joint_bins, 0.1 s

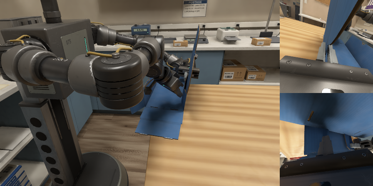R joints 90 24 -87 111 -65 -28 132, 579 -32 55, 51 40 -76, -62 79 0, 0. L joints 74 31 -110 57 42 69 -75, 624 127 60, -14 -99 1, -99 14 7, 8. Torso joints 679. Base. Camera 533 -710 413, -16 87 -46, 99 16 -4

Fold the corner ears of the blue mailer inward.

128 130 129 131 128 129 126 0 128 128 128 128 128 128 128 13 128 128 128 128
